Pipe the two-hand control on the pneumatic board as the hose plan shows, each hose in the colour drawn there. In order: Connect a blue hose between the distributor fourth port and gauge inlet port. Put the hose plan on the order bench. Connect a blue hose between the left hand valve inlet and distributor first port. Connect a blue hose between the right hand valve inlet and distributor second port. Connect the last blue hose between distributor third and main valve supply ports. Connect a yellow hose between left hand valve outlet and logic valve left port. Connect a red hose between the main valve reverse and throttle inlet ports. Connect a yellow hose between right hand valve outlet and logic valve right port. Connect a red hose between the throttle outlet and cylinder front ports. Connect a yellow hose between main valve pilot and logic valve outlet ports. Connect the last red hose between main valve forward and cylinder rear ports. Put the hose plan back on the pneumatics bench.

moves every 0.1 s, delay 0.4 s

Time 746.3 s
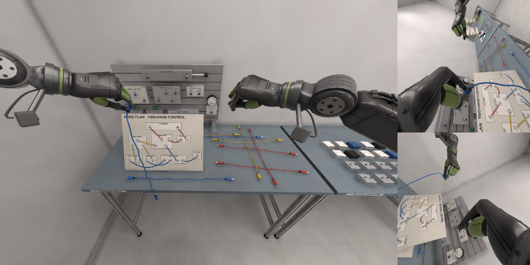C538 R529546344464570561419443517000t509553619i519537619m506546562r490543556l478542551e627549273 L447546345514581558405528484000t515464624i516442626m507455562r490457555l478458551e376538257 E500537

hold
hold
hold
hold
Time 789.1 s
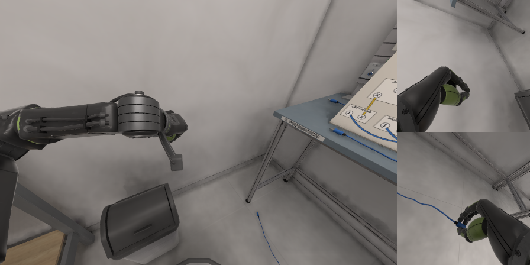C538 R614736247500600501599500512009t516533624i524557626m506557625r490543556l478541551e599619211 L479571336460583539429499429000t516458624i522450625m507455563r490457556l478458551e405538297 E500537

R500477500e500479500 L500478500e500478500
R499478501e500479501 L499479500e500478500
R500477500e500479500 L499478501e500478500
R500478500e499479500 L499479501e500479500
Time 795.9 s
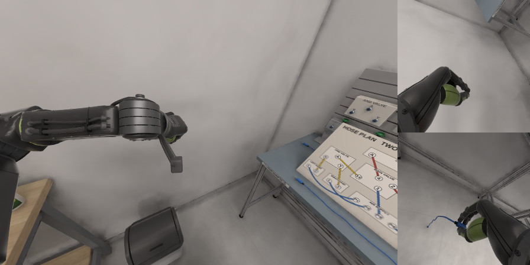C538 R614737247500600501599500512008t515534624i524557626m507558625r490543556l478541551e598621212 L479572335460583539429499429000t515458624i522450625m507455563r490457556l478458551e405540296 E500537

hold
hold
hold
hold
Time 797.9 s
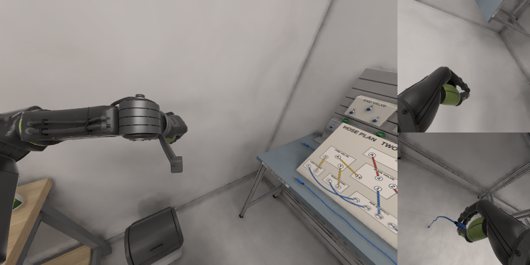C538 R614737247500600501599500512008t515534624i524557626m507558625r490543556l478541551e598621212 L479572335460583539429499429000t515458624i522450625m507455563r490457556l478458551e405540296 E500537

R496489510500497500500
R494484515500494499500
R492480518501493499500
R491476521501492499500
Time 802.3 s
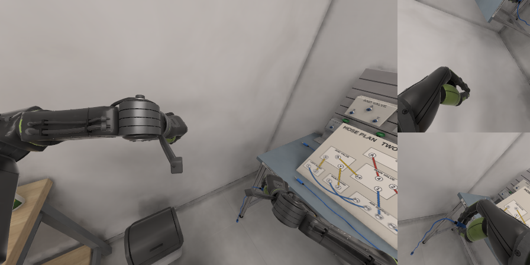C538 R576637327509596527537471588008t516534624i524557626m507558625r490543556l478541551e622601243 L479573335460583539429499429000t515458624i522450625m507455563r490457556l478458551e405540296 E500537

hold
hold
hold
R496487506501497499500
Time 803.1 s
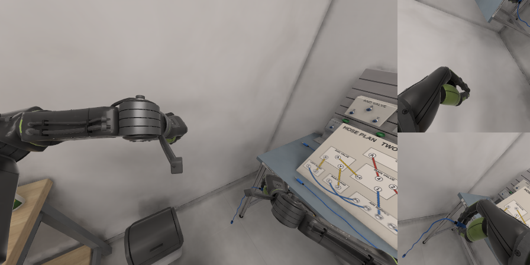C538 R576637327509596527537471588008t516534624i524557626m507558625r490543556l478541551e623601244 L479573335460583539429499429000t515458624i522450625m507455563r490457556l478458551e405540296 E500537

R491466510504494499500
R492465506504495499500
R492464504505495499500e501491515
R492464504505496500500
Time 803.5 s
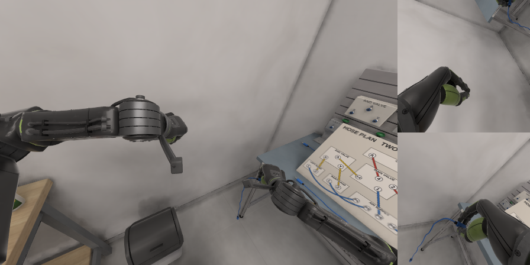C538 R572626334508595531528468590008t516534624i524557626m507558625r490543556l478541551e621600250 L479573335459583539429499429000t515458624i522450625m507455563r490457556l478458551e405540296 E500537

R492463505504496500500
R492464505504496499500
R492465505504495499500
R493465504504495500500
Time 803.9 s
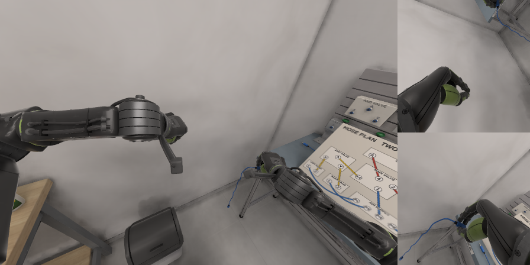C538 R569613338507593537521463590008t516534624i524557626m507558625r490543556l478541551e621598256 L479573335459583539429499429000t515458624i522450625m507455563r490457556l478458551e405540296 E500537

R493464504505496500500
R493464504505496500500
R492464504504496499500e496487517
R492464504504496499500
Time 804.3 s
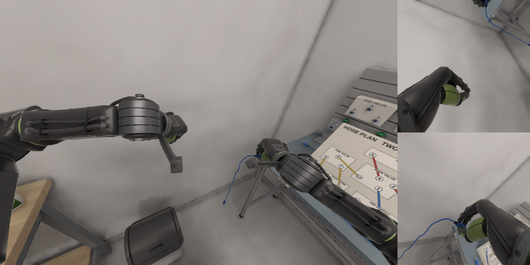C538 R565596341505590544514456589008t516534624i524557626m507558625r490543556l478541551e620594263 L479572335460583539429499429000t515458624i522450625m507455563r490457556l478458551e405540296 E500537

R493464505505496500500
R493465504505496500500
R493464503505496499500
R493464503504496499500
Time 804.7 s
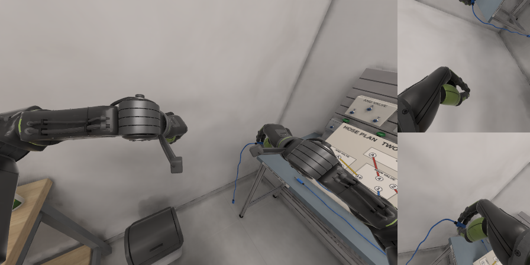C538 R563581343503587549508451587008t516534624i524557626m507558625r490543556l478541551e619590270 L479573335459583539429499429000t515458624i522450625m507455563r490457556l478458551e405540296 E500537

R493463502504496500500
R492463500504497500500
R492463499504498500500
R492464498504498500500
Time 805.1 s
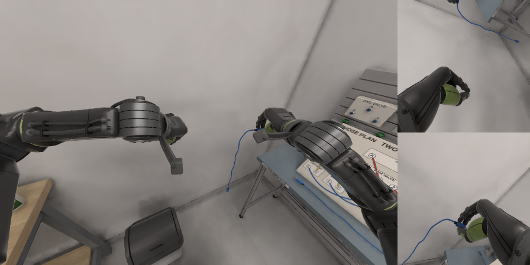C538 R560567346500583555502445583008t516534624i524557626m507558625r490543556l478541551e616585277 L479573335459583539429499429000t515458624i522450625m507455563r490457556l478458551e405540296 E500537

R493464497504498501500
R493464497504498500500
R493464498504499500500
R493464499504499500500
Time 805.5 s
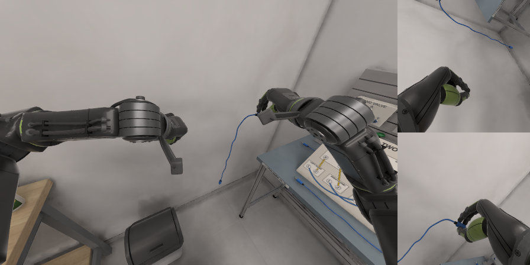C538 R557551347498580560498440580008t516534624i524557626m507558625r490543556l478541551e612579285 L479573335459583539429499429000t515458624i522450625m507455563r490457556l478458551e405540296 E500537

R492464499504498500500
R492464498504498500500e491476510
R493464498504498501500
R493466498504498501500
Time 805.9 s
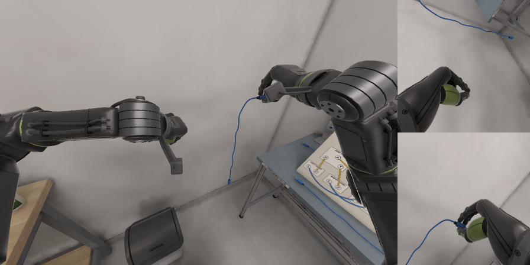C538 R554536347496577564497436577008t516534624i524557626m507558625r490543556l478541551e608570292 L479573335459583539429499429000t515458624i522450625m507455563r490457556l478458551e405540296 E500537

R494470498503499500500
R495477498502499500500
R497484498502499500500
R499492498t499501500
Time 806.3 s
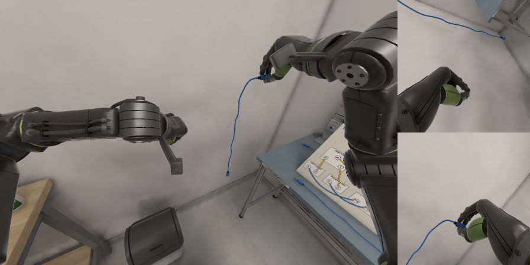C538 R551521347494573568495432573008t516534624i524557626m507558625r490543556l478541551e604560297 L479573335460583539429499429000t515458624i522450625m507455563r490457556l478458551e405540296 E500537

Rt500502500i499497499m500499500
R500500499t499496503i500499501m500499502r500497510l501498509
hold
Rt499499502i501498501m500498502r500498509
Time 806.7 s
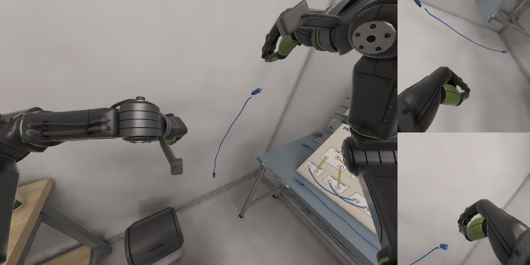C538 R549511347493571570494430571000t516543621i523552624m506554623r490543556l478541551e600553299 L479573335460583539429499429000t515458624i522450625m507455563r490457556l478458551e405540296 E500537

Rt500503501m500497501
Rt500504500m500498500
Rt500503499i499498499m500498499
Rt501507498i499496499m500496498r500500498l500500498
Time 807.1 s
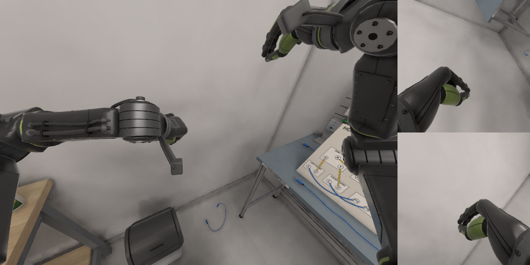C538 R549511347493571570494429571000t516540623i523552625m506553624r490541560l479540555e600553299 L479573335460583539429499429000t515458624i522450625m507455563r490457556l478458551e405540296 E500537

Rt501512496i498494498m499494497r500500497
Rt501512496l501500497
Rt501509497i498496498m499496498r500500497l501500497
Ri499496498m500496498r500500497
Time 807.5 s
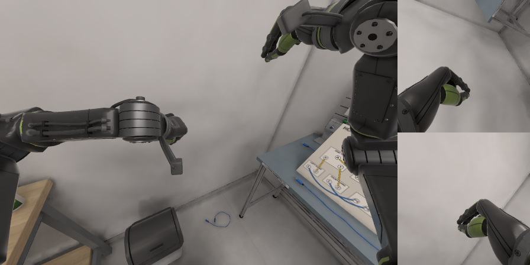C538 R549511347493571570494429570000t515541625i524551626m506551626r490540566l479539560e600553299 L479573335460583539429499429000t515458624i522450625m507455563r490457556l478458551e405540296 E500537

Rt501509497i499495498l500500498
Rt501510496m500495497r500500497l500500498
Rl500500498
Rt501509496r500501497l500500498
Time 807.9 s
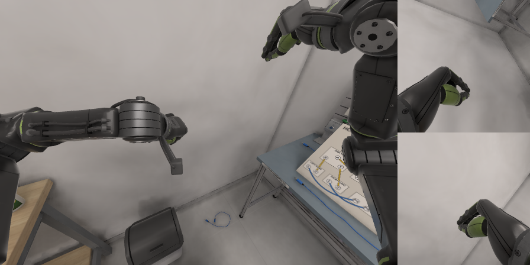C538 R549511347493571570494429570000t515543624i524550625m506550625r490540563l479539557e600553299 L479573335460583539429499429000t515458624i522450625m507455563r490457556l478458551e405540296 E500537

Rt501510496i498495498l500501498
Rr500501498
Rr500501498l500501499 B501499496
Rl500501499 B503498488
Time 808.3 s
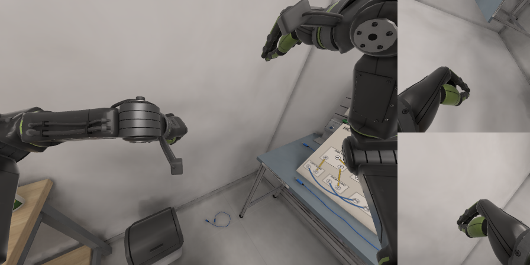C538 R549511347493571570494429570000t515543624i524550625m506550625r490540560l479540554e600553299 L479573335460583539429499429000t515458624i522450625m507455563r490457556l478458551e405540296 E500537

Rr499501499 B504496478
Rr499501499l500501499 B506494469
Rr500501499 B508493461
B510491453
Rr500501500 B511490446
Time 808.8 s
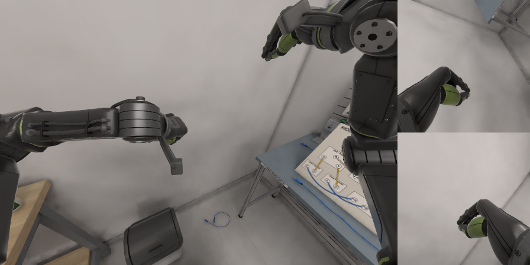C538 R549511347493571570494429570000t515543624i524550625m506550625r490542557l479541552e601553300 L479573335460583539429499429000t515458624i522450625m507455563r490457556l478458551e406540296 E500537

B512488439
B513487433
B514486428
B515486424
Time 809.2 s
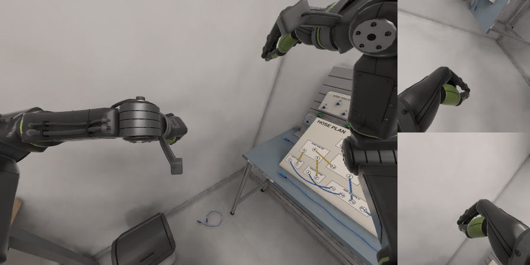C538 R549511347493571570494429571000t515543624i524550625m506550625r490542556l478542551e601553299 L479574335460583539429499429000t515458624i522450625m507455563r490457556l478458551e406540296 E500537

B516485421
B516484419
B516483417
B516484416
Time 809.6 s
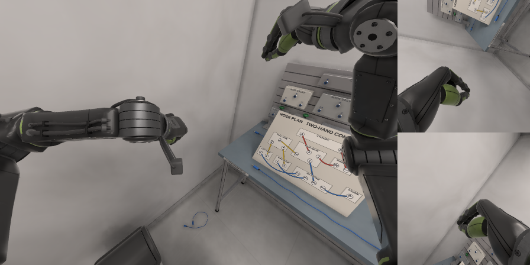C538 R549511347493571570494429571000t515543624i524550625m506550625r490543556l478542551e604553297 L479574335460583539429499429000t515458624i522450625m507455563r490457556l478458551e408540299 E500537

B516484417
B516484420
B516485423
B515486426
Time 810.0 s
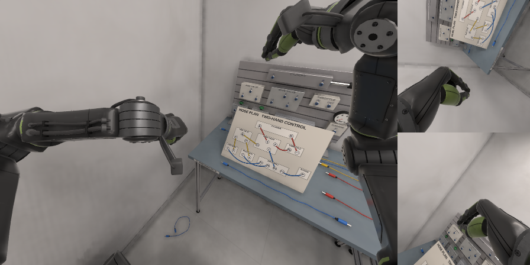C538 R549511347493571570494429571000t515543624i524550625m506550625r490543556l478542551e601553299 L479574335460583539429499429000t515458624i522450625m507455563r490457556l478458551e406540295 E500537

B513487430
B512488436
B512489442
B511490449
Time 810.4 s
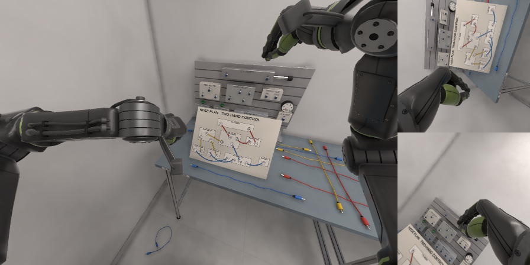C538 R549511346493571570494429570000t515543624i524550625m506550625r490543556l478542551e600553299 L479573335459583539429499429000t515458624i522450625m507455563r490457556l478458551e405540295 E500537

B509491456
B507493465
B505495474
R498498497 B503497482
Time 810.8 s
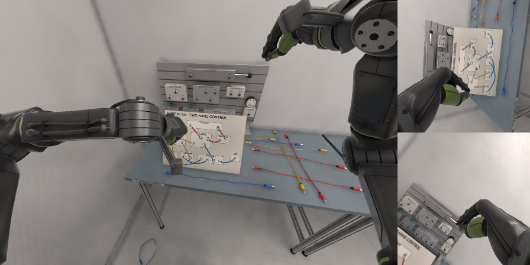C538 R549511346493571570494429570000t515543624i524550625m506550625r490543556l478542551e600553299 L479573335459583539429499429000t515458624i522450625m507455563r490457556l478458551e405540296 E500537

B502499491
hold
hold
hold
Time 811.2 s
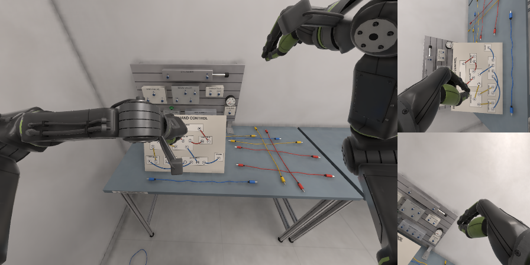C538 R549511346492571570494429571000t515543624i524550625m506550625r490543556l478542551e600553299 L479573335459583539429499429000t515458624i522450625m507455563r490457556l478458551e405540295 E500537

hold
hold
Lt501487495i497512495
Lt500496499i495501499m500500501
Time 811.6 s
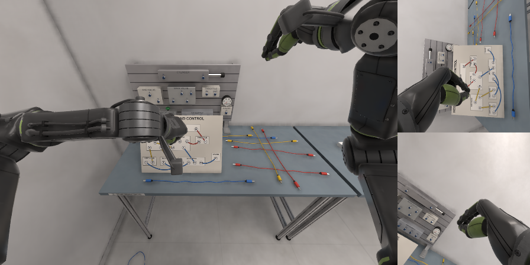C538 R549511346493571570494429570000t515543624i524550625m506550625r490543556l478542551e600553299 L479573335460583539429499429000t515458624i522450625m507455563r490457556l478458551e405540296 E500537

Lt499518503i494480503m500501504r500501502l500500501
Lt499534503i498460502m500501506r500503503l501501503
Lt499544501i498448498m500502508r500502506
Lt501534498m500500505r500503506l501503505
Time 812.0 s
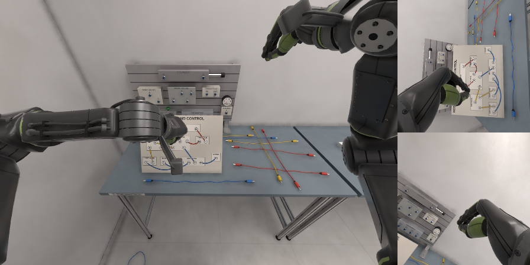C538 R549511347493571570494429570000t515543624i524550625m506550625r490543556l478542551e600553299 L479573335460583539429499429000t515458624i522450625m507455563r490457556l478458551e405540296 E500537

Lt501525495m500500506r500500503l500502505
Lt501513497r500500502
Lr500500502l500500503
Ri499496498m500497498 Lr500500502
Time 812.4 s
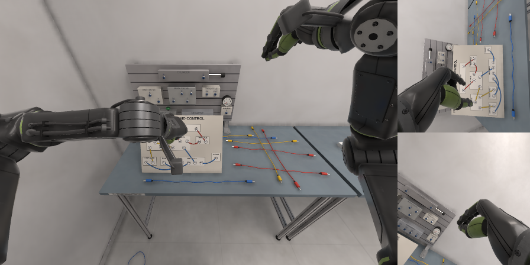C538 R549511347493571570494429571000t515543624i524550625m506550625r490543556l478542551e600553299 L479573335460583539429499429037t514487627i516413628m507457568r490459559l479459553e405540296 E500537

Rt501502499i501505501m500494496 Lr500500502
Rt500482504i502523504m499488481r500499501l500500501 Lr500500502
Rt499466504i495543502m498487465r500499502l501499503
Rt498457501i494546499m500495457r500499505
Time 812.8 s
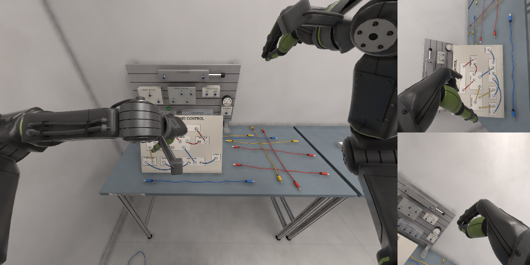C538 R549511347493571570494429570000t515543624i524550625m506550625r490543556l478542551e600553299 L479573335460583539429499429070t515512623i515396624m507457574r490460564l479461559e405540296 E500537

Rt501467498i492533495m501505468r500498508l501497505
Rt501475495i494517495l501498506
Rt500486496m501503495
Rr500500502l500500503
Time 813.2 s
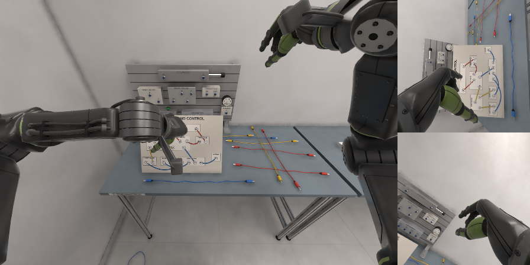C538 R549511347493571570494429570023t515521628i523581629m505537598r490542558l478541553e600553299 L479573335460583539429499429070t515512623i515396624m507457574r490460566l479461559e405540296 E500537

hold
Rt500498500r500500501
hold
hold
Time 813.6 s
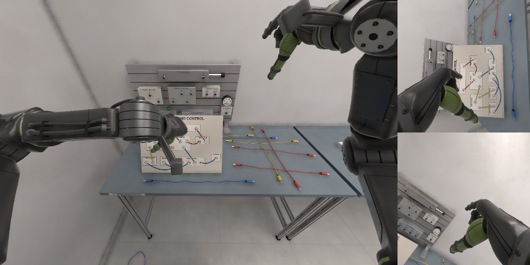C538 R549511347493571570494429570069t515490624i516605624m506543574r490540565l479539559e600553299 L479573335460583539429499429070t515512623i515396624m507457574r490460566l479461559e405540296 E500537

hold
hold
hold
hold
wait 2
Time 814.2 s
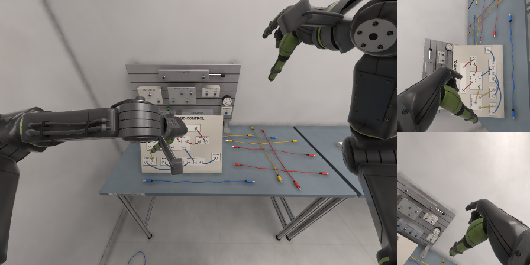C538 R549511347493571570494429570072t515487623i515606623m506543574r490540566l479539559e600553299 L479573335460583539429499429070t515512623i515396624m507457574r490460566l479461559e405540296 E500537

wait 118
R500507498498501498500t500502501i500499501 L497503499500498500500t500499501i500499500
R502516497496502497500t500505502i500496502 L494507500500496500500t500495501i500501500
R503525497494502495500t500504501 L491511501500494500500t500490503i500506502m500500499r500500499
R504532496493503494500t500504501i500493501 L490515501500492500500t500494501i500504501m499500500r500499500
R504537496491504493500t500504500e512507492 L488518500500490500500t500498501i500505501
R505539496491504492500t500505501i500498500m500500499r500500499e516502488 L487519500500490500500t500496501i500508502m500500498r500500499l500500499
R506541496490504492500t500504500m500501500r500500501e518499486 L487519501501490500500t500499500i500500499m501500500r500501500l500500501
R506542496490504492500t500505500i500497498r500500501e517498486 L487518501501489500500t500494499i500503498l500500501
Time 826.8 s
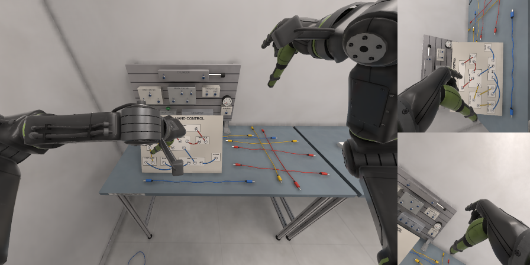C538 R550517346497574567492433574066t515491624i515602625m506543574r490540566l479539559e602555298 L477576335458583537433499426066t515508624i515398625m507457574r490460566l479461559e405542296 E500537

R506541496490504492500r500500501e515496487 L487519501500489501500t500494498m500500501r500500501l500500501
R506540496490504492500t500505499i500496498e510498490 L486519502500490501500t500494498i500503498
R506540496490505492500i500498497r500500499 L486519502500490500500t500496497i499503495
R505542496490504492500t500505498i500495493m500499500e502506497 L486519502500489500500t500495493i500505492
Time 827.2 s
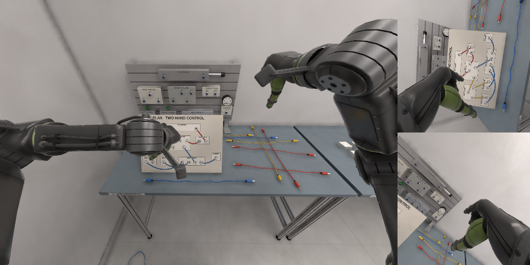C538 R552534344510582556490445583057t515496625i516594627m506543574r490540566l479539559e608557294 L471584336453583530445499417055t515502626i515407627m506457573r490460565l479461559e404545296 E500537

R505542497490504492500t500506493i500495492 L486520502500489500500t500496493i500505492
R506540496491504492500t500508490i500496493e501505498 L486519501500490500500t500494491i500504492
R505541496490504492500t500506490i500496492 L486519501501490500500t500495491i500504493
R506541496490504492500t500505491i500496492 L486518501501490500500t500495491i500504492
